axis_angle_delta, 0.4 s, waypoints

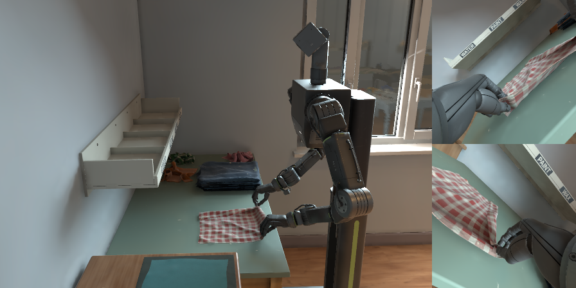R 267 -136 31, 32 -3 -95, 94 -8 33, 0, tips 15 36 102, 18 48 104, 3 47 105, -10 44 102, -24 45 92. L 269 119 32, 54 -9 -84, -83 15 -54, 0, tips 10 -35 105, 18 -42 106, 2 -43 107, -10 -38 102, -23 -40 91. Base. Camera 453 1501 867, 0 -95 -31, -100 0 -2

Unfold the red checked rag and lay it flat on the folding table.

right position: -0.5 0.1 0.2; gripper: 1.9; thumb: -0.2 -1.4 0.2; index: 0.0 0.9 0.1; middle: 0.0 1.1 0.1; ring: 0.0 1.2 0.0; little: 0.0 1.2 0.0
left position: -0.4 0.1 0.2; gripper: 1.6; thumb: 0.3 1.3 -0.1; index: 0.0 -1.4 0.1; middle: 0.1 -1.2 -0.2; ring: -0.1 -1.9 0.0; little: -0.2 -1.9 0.1
base: 0.0 0.0 0.0
